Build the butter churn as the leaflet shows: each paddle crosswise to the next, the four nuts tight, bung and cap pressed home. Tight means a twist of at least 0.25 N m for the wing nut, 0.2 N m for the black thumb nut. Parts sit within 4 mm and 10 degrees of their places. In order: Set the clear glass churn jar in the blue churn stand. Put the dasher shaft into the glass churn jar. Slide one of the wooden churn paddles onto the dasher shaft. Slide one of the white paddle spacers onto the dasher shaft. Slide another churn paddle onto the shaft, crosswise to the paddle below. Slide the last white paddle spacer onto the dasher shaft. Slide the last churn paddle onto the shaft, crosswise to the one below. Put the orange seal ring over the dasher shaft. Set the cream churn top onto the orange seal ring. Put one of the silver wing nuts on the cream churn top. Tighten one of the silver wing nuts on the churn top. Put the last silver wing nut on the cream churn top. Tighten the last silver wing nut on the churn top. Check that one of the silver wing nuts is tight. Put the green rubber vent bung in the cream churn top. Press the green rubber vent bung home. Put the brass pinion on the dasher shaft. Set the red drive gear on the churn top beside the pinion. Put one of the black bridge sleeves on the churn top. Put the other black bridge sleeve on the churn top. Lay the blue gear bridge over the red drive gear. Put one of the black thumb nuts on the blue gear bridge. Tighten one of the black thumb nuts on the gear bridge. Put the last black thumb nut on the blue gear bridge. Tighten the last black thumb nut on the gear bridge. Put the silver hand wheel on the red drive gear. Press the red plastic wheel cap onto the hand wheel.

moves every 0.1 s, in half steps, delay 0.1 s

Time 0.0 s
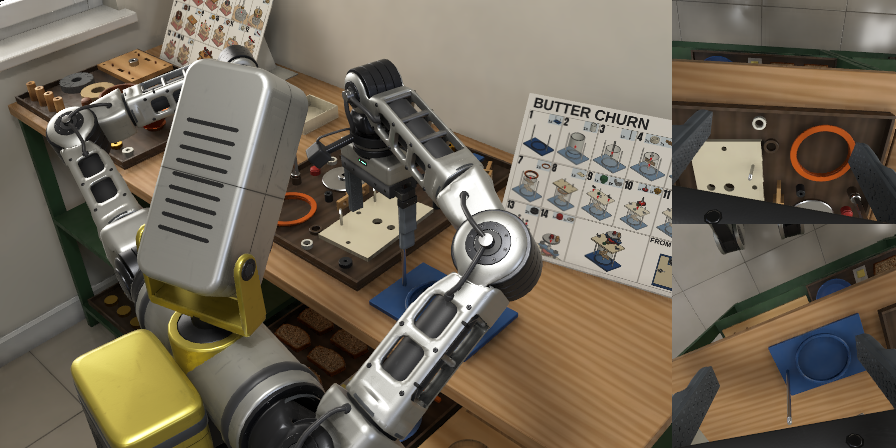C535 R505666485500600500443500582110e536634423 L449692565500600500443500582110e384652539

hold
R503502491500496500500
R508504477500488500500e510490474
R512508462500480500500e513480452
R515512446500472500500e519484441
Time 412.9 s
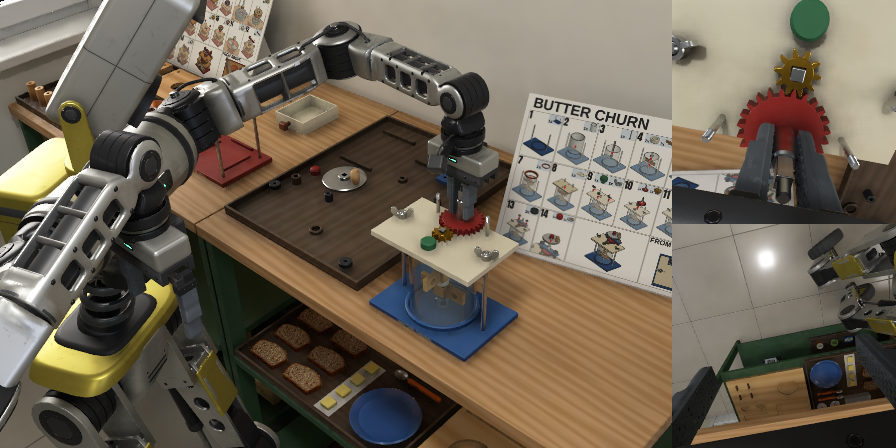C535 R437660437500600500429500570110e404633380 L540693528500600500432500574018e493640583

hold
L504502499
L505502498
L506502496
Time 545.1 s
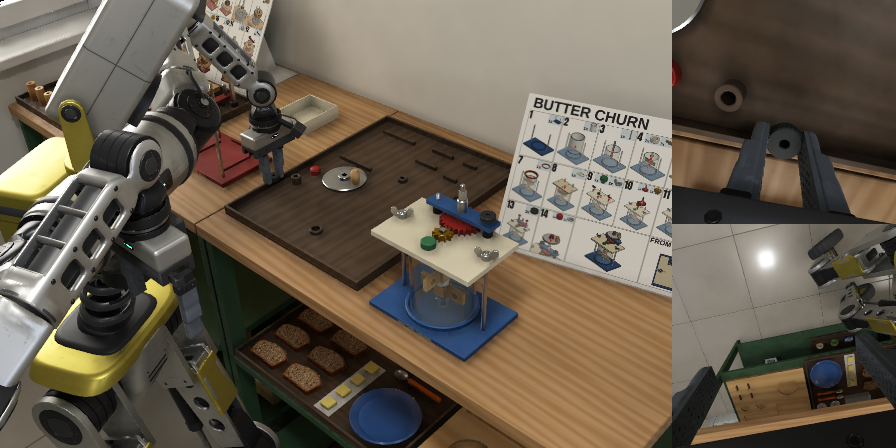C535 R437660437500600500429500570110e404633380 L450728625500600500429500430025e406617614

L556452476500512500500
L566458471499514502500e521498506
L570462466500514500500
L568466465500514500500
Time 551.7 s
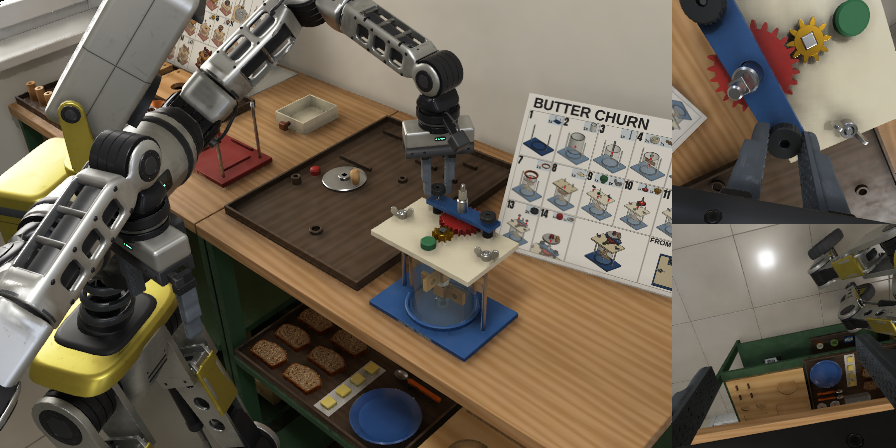C535 R437660437500600500429500570110e404633380 L531688538500600500400500494025e480615586

hold
hold
L500502500
L500504500
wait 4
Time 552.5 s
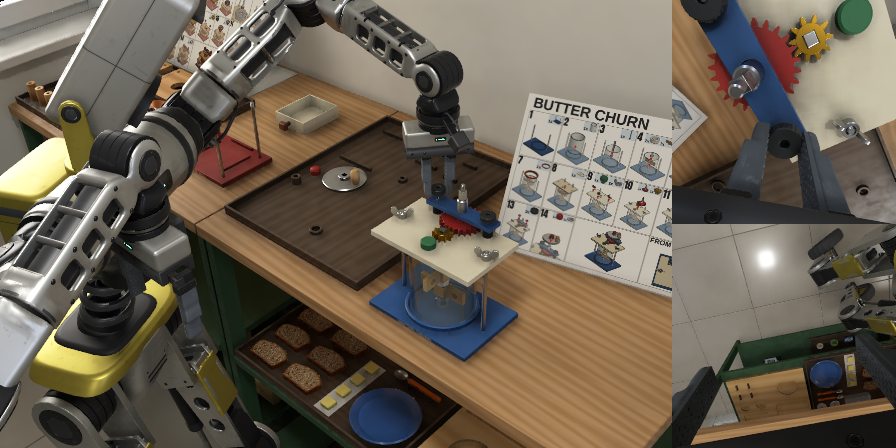C535 R437660437500600500429500570110e404633380 L531688538500600501400500494025e480616586

hold
hold
L500500500
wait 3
L500502500
hold
L500504500
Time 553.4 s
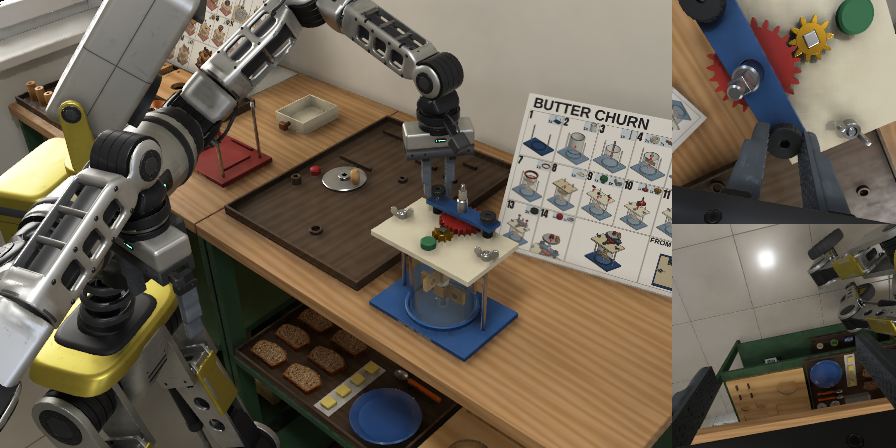C535 R437660437500600500429500570110e404633380 L531689538500600500400500494025e481616586

hold
L500502500
L501502498500512500500
L501502498500548500500
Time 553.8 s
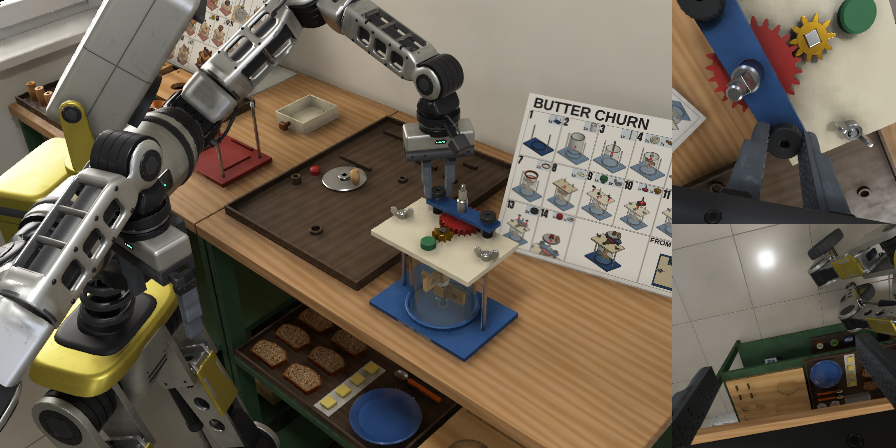C535 R437660437500600500429500570110e404633380 L531690538500600500400500495025e481616586

L501504498500580500500
L499504497499592502500
L499504497499594502500
L498502499499594502500
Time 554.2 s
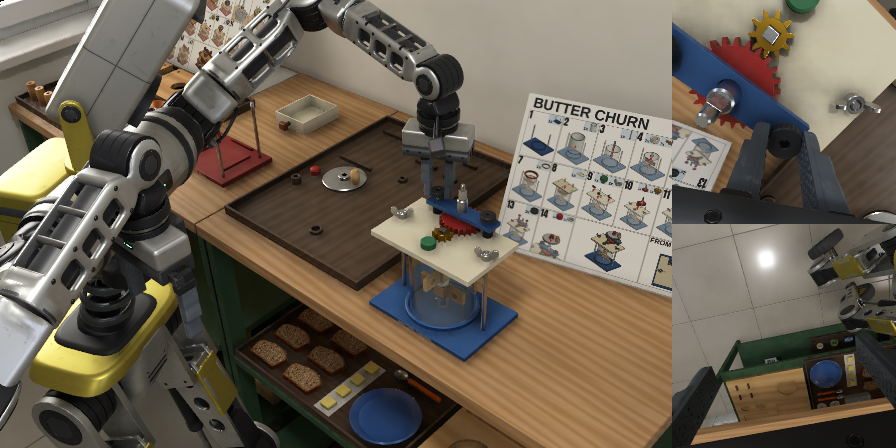C535 R437660437500600500429500570110e404633380 L531690538500600501414500551025e482619588

L498502499499596502500
L498502499499596502500
L498502499499594502500
L498504499499592502500
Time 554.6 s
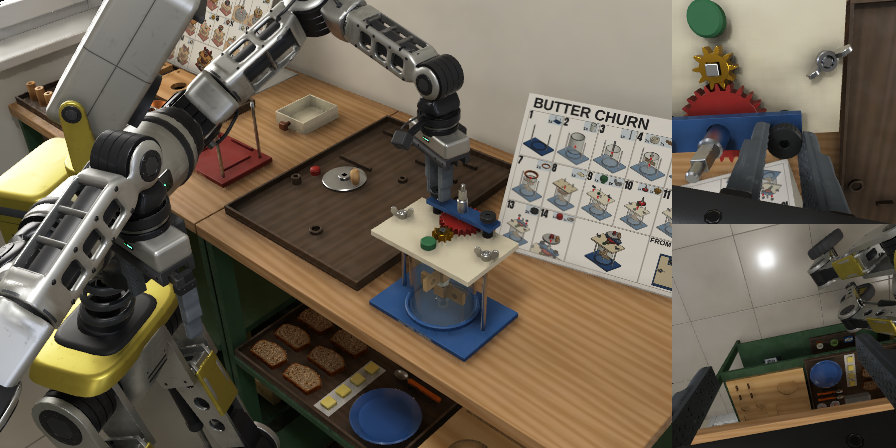C535 R437660437500600500429500570110e404633380 L531690538500600500470500595025e483622590

L498502499499594502500
L497502501501594503500
L497502501502594501500
L497504501500594500500
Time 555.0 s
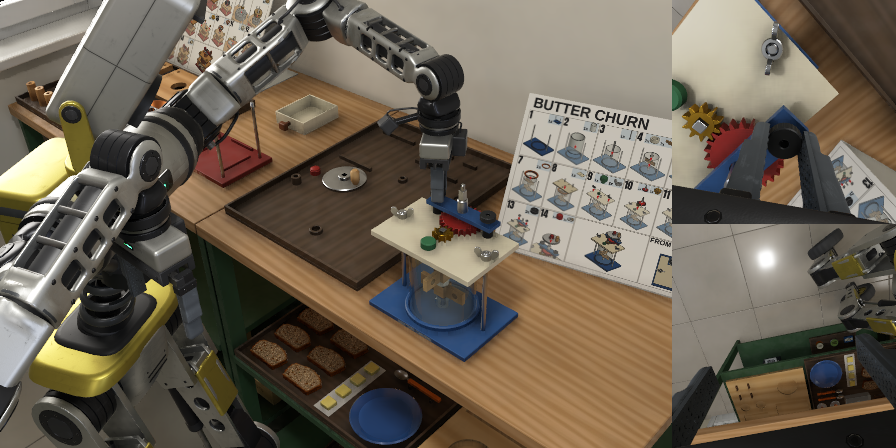C535 R437660437500600500429500570110e404633380 L531690538500600500540500591025e483625591

L497504501499592502500
L497502501502592501500
L497502501502594501500
L499502502501594503500
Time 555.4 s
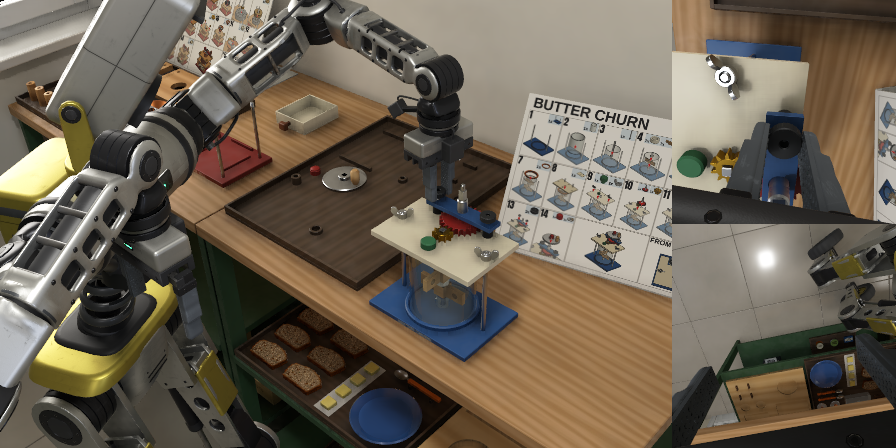C535 R437660437500600500429500570110e404633380 L531690538500600500591500542025e484627592

L499502504500594500500
L499502504500594500500
L499504502502594501500
L499504502502592501500
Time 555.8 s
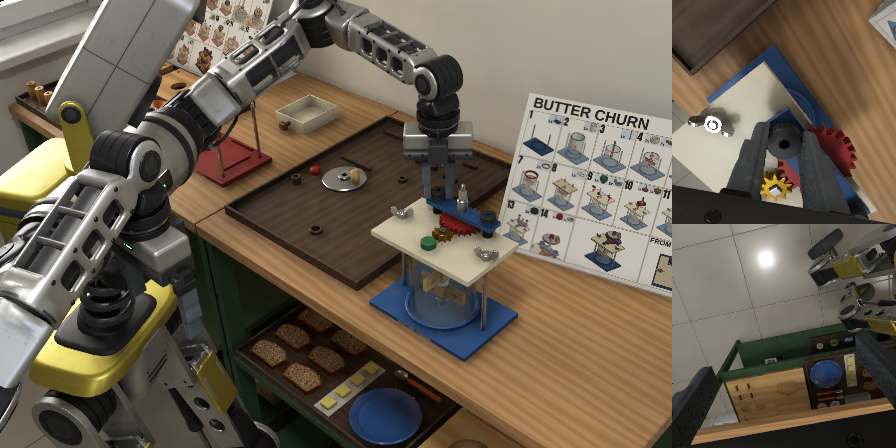C535 R437660437500600500429500570110e404633380 L531690538500600500596500472025e484628592

L501502503499592502500
L501502503499594502500
L501502503500594500500
L501504503500594500500
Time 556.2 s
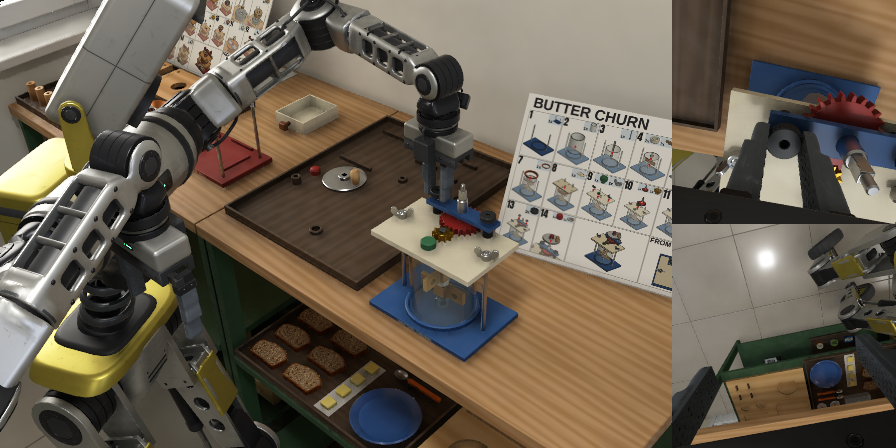C535 R437660437500600500429500570110e404633380 L531690538500600500554500416025e484630593

L501504503500594500500
L502502501500594500500
L502502501500582500500
L502502501500546500500
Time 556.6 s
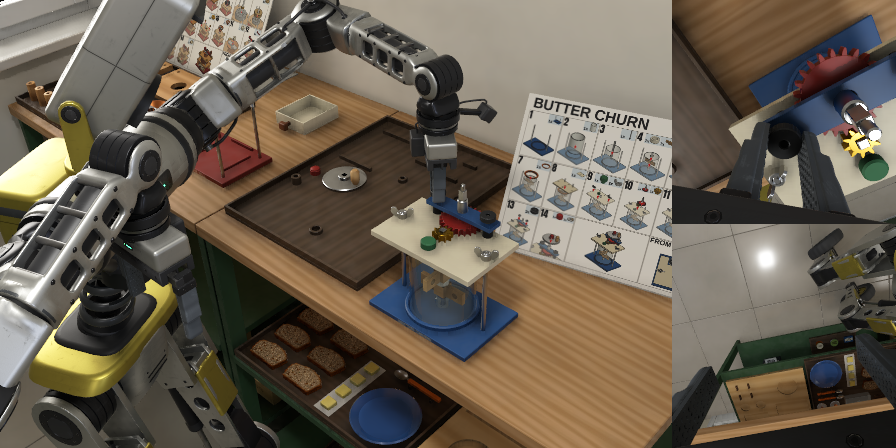C535 R437660437500600500429500570110e404633380 L531690538499600500486500401025e485631593

hold
hold
L500500500500500500515
L500500500500500500509
